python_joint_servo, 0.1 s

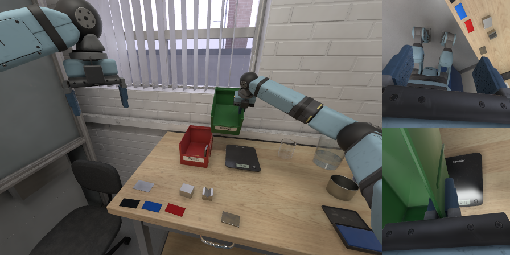R joints 73 70 -55 83 62 -92 -128, 641 -670 1162, 32 -28 -91, -70 -72 -3, 3. L joints 104 4 -73 76 -81 111 -105, 572 -58 1309, 0 0 -100, 0 -100 0, 94. Torso joints 318. Camera 145 -49 1421, 76 -48 -43, -53 -85 0
right.servo_j([1.279, 1.216, -0.967, 1.457, 1.090, -1.603, -2.236])
right.gripper.move(0.003)
left.servo_j([1.807, 0.076, -1.272, 1.321, -1.408, 1.930, -1.830])
left.gripper.move(0.094)
torso.move(0.318)

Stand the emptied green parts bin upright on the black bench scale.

right.servo_j([1.252, 1.260, -0.959, 1.393, 1.225, -1.654, -2.307])
right.gripper.move(0.000)
left.servo_j([1.806, 0.078, -1.272, 1.324, -1.408, 1.929, -1.829])
torso.move(0.319)
